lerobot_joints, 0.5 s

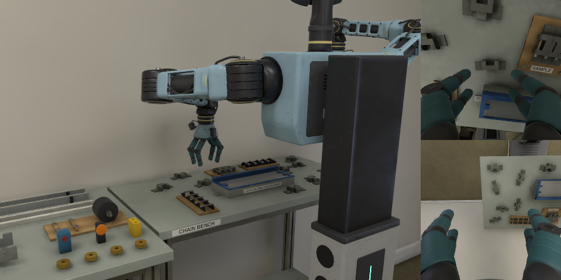R joints 10 116 2 104 -62 95 103, 380 -437 351, 0 0 -100, 0 100 0, 112, tips 19 -66 131, 19 66 131, -19 66 131, -19 -66 131. L joints 85 30 -99 93 -95 79 -17, 479 95 95, 0 0 -100, 16 -99 0, 61, tips 19 39 131, 19 -39 131, -19 -39 131, -19 39 131. Torso joints 769. Base. Camera -739 828 483, 83 -51 -22, -52 -85 1
{"right_j1.pos": 9.6, "right_j2.pos": 115.9, "right_j3.pos": 2.2, "right_j4.pos": 103.8, "right_j5.pos": -62.0, "right_j6.pos": 95.3, "right_j7.pos": 103.4, "right_grip.pos": 100, "right_thumb_x.pos": 18.6, "right_thumb_y.pos": -65.8, "right_thumb_z.pos": 131.2, "right_index_x.pos": 18.6, "right_index_y.pos": 65.7, "right_index_z.pos": 131.2, "right_middle_x.pos": -18.6, "right_middle_y.pos": 65.7, "right_middle_z.pos": 131.2, "right_ring_x.pos": -18.6, "right_ring_y.pos": -65.7, "right_ring_z.pos": 131.2, "left_j1.pos": 84.6, "left_j2.pos": 30.2, "left_j3.pos": -99.0, "left_j4.pos": 93.0, "left_j5.pos": -95.5, "left_j6.pos": 78.7, "left_j7.pos": -17.2, "left_grip.pos": 55, "left_thumb_x.pos": 18.6, "left_thumb_y.pos": 38.8, "left_thumb_z.pos": 130.9, "left_index_x.pos": 18.6, "left_index_y.pos": -38.8, "left_index_z.pos": 130.7, "left_middle_x.pos": -18.6, "left_middle_y.pos": -38.8, "left_middle_z.pos": 130.7, "left_ring_x.pos": -18.6, "left_ring_y.pos": 38.6, "left_ring_z.pos": 130.6, "t1.pos": 769.0, "forward.pos": 0.0, "left.pos": 0.0, "turn_left.pos": 0.0}

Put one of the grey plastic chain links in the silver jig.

{"right_j1.pos": 9.5, "right_j2.pos": 116.0, "right_j3.pos": 2.3, "right_j4.pos": 103.8, "right_j5.pos": -62.0, "right_j6.pos": 95.2, "right_j7.pos": 103.4, "right_grip.pos": 100, "right_thumb_x.pos": 18.6, "right_thumb_y.pos": -65.8, "right_thumb_z.pos": 131.2, "right_index_x.pos": 18.6, "right_index_y.pos": 65.7, "right_index_z.pos": 131.2, "right_middle_x.pos": -18.6, "right_middle_y.pos": 65.7, "right_middle_z.pos": 131.2, "right_ring_x.pos": -18.6, "right_ring_y.pos": -65.7, "right_ring_z.pos": 131.2, "left_j1.pos": 84.3, "left_j2.pos": 30.3, "left_j3.pos": -99.2, "left_j4.pos": 93.1, "left_j5.pos": -95.8, "left_j6.pos": 78.3, "left_j7.pos": -17.0, "left_grip.pos": 56, "left_thumb_x.pos": 18.6, "left_thumb_y.pos": 39.2, "left_thumb_z.pos": 130.6, "left_index_x.pos": 18.6, "left_index_y.pos": -39.2, "left_index_z.pos": 130.7, "left_middle_x.pos": -18.6, "left_middle_y.pos": -39.2, "left_middle_z.pos": 130.7, "left_ring_x.pos": -18.6, "left_ring_y.pos": 39.0, "left_ring_z.pos": 130.6, "t1.pos": 769.0, "forward.pos": 0.0, "left.pos": 0.0, "turn_left.pos": 0.0}
